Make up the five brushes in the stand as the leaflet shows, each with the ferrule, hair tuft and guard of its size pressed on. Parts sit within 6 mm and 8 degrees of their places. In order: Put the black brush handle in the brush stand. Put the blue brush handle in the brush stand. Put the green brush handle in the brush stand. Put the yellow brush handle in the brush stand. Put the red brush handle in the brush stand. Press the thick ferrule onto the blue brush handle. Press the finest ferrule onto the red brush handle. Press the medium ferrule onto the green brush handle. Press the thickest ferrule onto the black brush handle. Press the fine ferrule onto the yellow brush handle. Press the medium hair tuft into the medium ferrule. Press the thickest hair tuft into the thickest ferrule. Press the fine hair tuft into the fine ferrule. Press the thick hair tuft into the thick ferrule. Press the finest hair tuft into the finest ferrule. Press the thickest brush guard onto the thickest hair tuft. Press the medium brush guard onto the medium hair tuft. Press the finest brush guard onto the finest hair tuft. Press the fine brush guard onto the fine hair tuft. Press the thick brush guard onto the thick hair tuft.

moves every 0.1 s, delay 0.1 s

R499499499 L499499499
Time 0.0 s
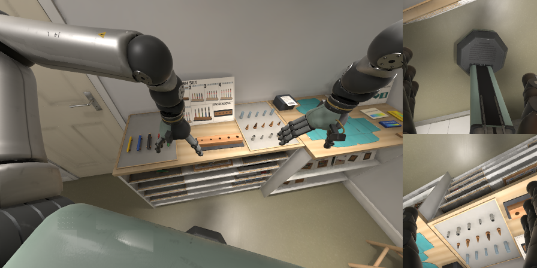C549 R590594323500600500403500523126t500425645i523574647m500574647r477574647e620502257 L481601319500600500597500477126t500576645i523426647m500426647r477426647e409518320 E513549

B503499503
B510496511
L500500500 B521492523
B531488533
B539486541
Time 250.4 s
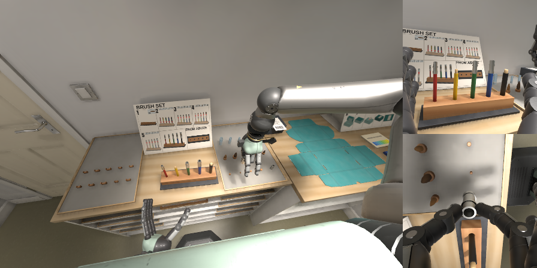C548 R548634335500600500515500401013t500483644i523580645m500513646r477579645e614538309 L469635282519469593598500480126t500576645i523426647m500426647r477426647e464601158 E492548

R456485494
R455486494
R459490494
R463492494e469492512
R467496494
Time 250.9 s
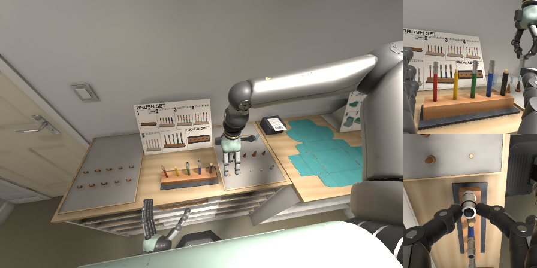C548 R526628332500600500515500401013t500483644i523580645m500513646r477579645e594530320 L469635282519469593598500480126t500576645i523426647m500426647r477426647e464601158 E492548

R472500494
R478502496
R482502497501500501500
R489502498
R494502498
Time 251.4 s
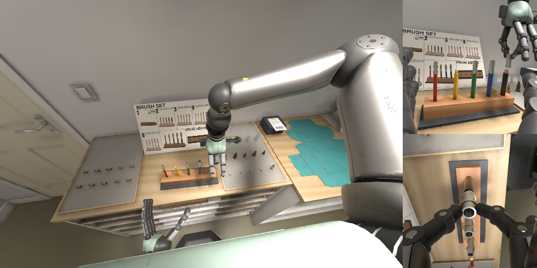C548 R513628330500600500515500401013t500483644i523580645m500513646r477579645e581529324 L469635282519469593598500480126t500576645i523426647m500426647r477426647e464601158 E492548

hold
hold
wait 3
R501499499
hold
hold
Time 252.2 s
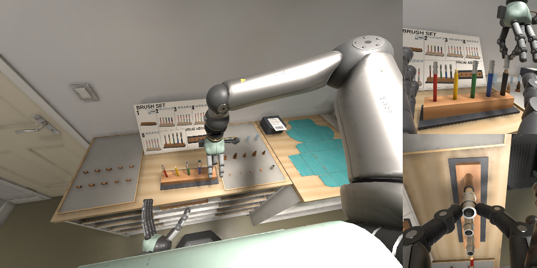C548 R512629330500600500515501401013t500483644i523580645m500513646r477579645e580529325 L469635282519469593598500480126t500576645i523426647m500426647r477426647e464601158 E492548

hold
R500500499
R501500500
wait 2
R500501499
R500502499
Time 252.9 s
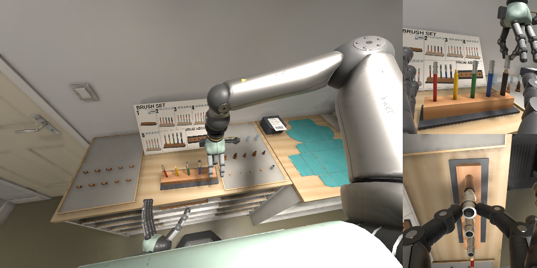C548 R512629330500600500515501401013t500483644i523580645m500513646r477579645e580529325 L469635282519469593598500480126t500576645i523426647m500426647r477426647e464601158 E492548

R500502499
R500502500
R500503500
hold
R499502499
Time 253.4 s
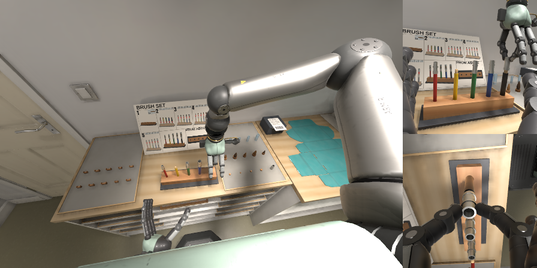C548 R513631330500600500515501401013t500483644i523580645m500513646r477579645e580530325 L469635282519469593598500480126t500576645i523426647m500426647r477426647e464601158 E492548

R500503498
R500503498t500505498m500493498
R500502498t500503499i500503498m500496499r500503498
R500502498i500506497r500506496
Ri500507496r500508495
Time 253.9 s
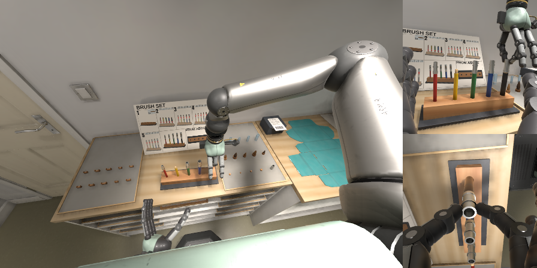C548 R513632330500600501515501401014t500483644i523580644m500514647r477579645e580532326 L469635282519469593598500480126t500576645i523426647m500426647r477426647e464601158 E492548

R499501499i500506496r500507496
R499501499
R500501499i500504498r500503498
R500502499t500504499i500502499m500494498r500502499
Ri500499501m500492498r500500501
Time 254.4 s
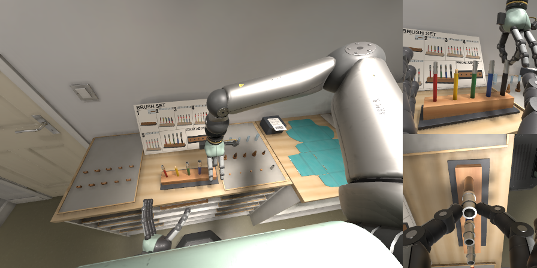C548 R512633330500600501515501401014t500483644i523588640m500514647r477588640e580532326 L469635282519469593598500480126t500576645i523426647m500426647r477426647e464601158 E492548

R500502499t500505498i500496502m500491497r500497502
R500502500t500506498i500495503r500494503
R500502500t500507498i500494503m500490496
Ri500494503m500489496r500494503
R501502499i500495503r500495503
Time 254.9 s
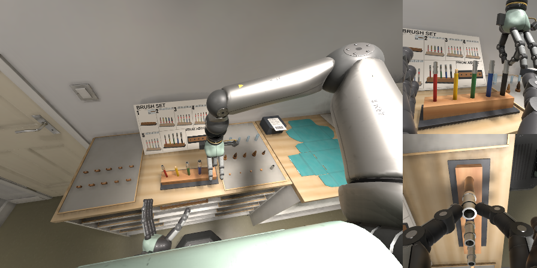C548 R512633330499600500515501401013t500483644i523584642m500513646r477584642e580532326 L469635282519469593598500480126t500576645i523426647m500426647r477426647e464601158 E492548

Ri500496502
hold
R500499499
hold
hold
